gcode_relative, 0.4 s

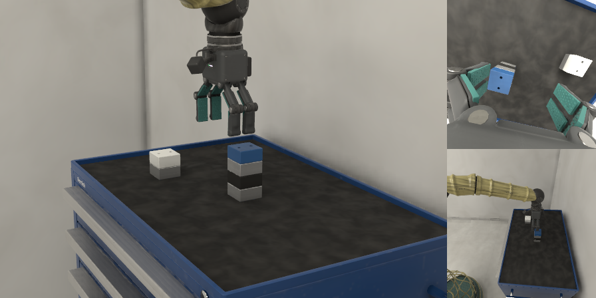R 892 -340 127, 0 0 -100, 70 71 0, 112. Camera -326 -691 456, 92 27 -28, 28 -96 0

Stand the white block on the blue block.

G91 G1 X29.7 Y78.5 Z-1.6 A0.0 B-0.2 C0.2 S111.6
